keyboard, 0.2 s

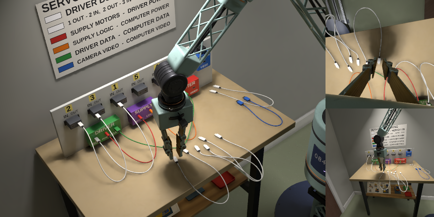R -43 1138 1138, -2 100 7, -95 0 -32, 23. Base. Camera 1198, -5 64 77, 100 8 0

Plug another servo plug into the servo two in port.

> a1 f22 q1 x4
